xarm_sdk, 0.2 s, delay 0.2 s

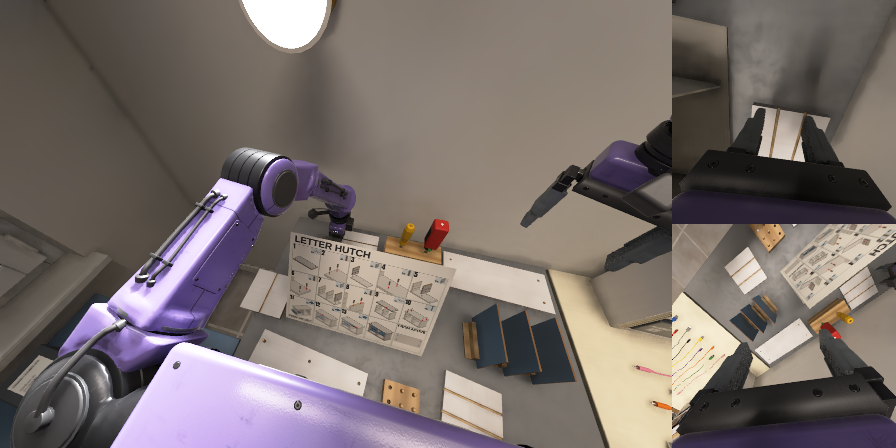R 379 -261 488, 0 0 -100, 50 87 0, 94. L 573 119 70, -1 0 -100, 100 -1 -1, 51. Base. Head 14 52. Camera 123 18 749, 60 15 -79, 24 -97 0
right.set_servo_cartesian([379.3, -260.6, 488.4, -179.9, 0.2, 150.1])
right.set_gripper_position(850)
left.set_servo_cartesian([573.0, 119.2, 70.1, -179.5, 0.1, 89.2])
left.set_gripper_position(465)
base.move(0.0, 0.0, 0.0)
head.move(14.1, 52.0)

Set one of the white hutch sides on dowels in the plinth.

right.set_servo_cartesian([379.2, -260.2, 488.5, -179.9, 0.2, 150.1])
left.set_servo_cartesian([571.9, 66.3, 52.9, -179.6, 0.2, 89.2])
